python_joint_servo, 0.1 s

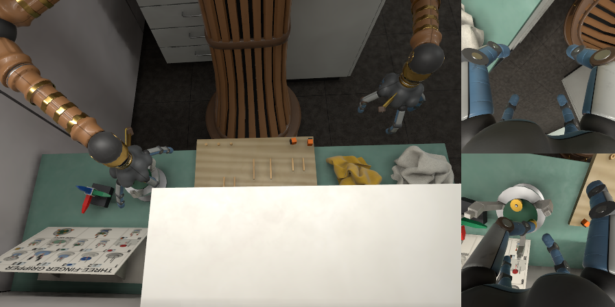R joints 63 86 -111 111 77 -71 -1, 596 -344 165, 0 0 -100, 62 78 0, 24, tips 0 -22 177, 121 0 175, 4 22 177, -122 0 175. L joints -59 -55 67 130 50 -97 103, 340 499 109, 0 0 -100, -1 -100 0, 150, tips 0 85 179, 85 0 179, 0 -84 179, -84 0 179. Torso joints 499. Base. Camera 861 50 1125, -33 -10 -94, -1 99 -10
right.servo_j([1.102, 1.493, -1.946, 1.940, 1.350, -1.248, -0.011])
right.gripper.move(0.024)
right.move_thumb(0.000, -0.022, 0.177)
right.move_index(0.121, 0.000, 0.175)
right.move_middle(0.004, 0.022, 0.177)
right.move_ring(-0.122, 0.000, 0.175)
left.servo_j([-1.031, -0.963, 1.172, 2.272, 0.866, -1.693, 1.806])
left.gripper.move(0.150)
left.move_thumb(0.000, 0.085, 0.179)
left.move_index(0.085, 0.000, 0.179)
left.move_middle(0.000, -0.084, 0.179)
left.move_ring(-0.084, 0.000, 0.179)
torso.move(0.499)
base.move(0.000, 0.000, 0.000)

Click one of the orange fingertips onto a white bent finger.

right.servo_j([1.066, 1.496, -1.943, 1.944, 1.355, -1.251, -0.117])
right.gripper.move(0.029)
right.move_thumb(0.000, -0.025, 0.179)
right.move_index(0.139, 0.000, 0.163)
right.move_middle(0.001, 0.024, 0.178)
right.move_ring(-0.137, 0.000, 0.165)
left.move_index(0.084, 0.000, 0.179)
left.move_middle(0.000, -0.085, 0.179)
left.move_ring(-0.085, 0.000, 0.179)
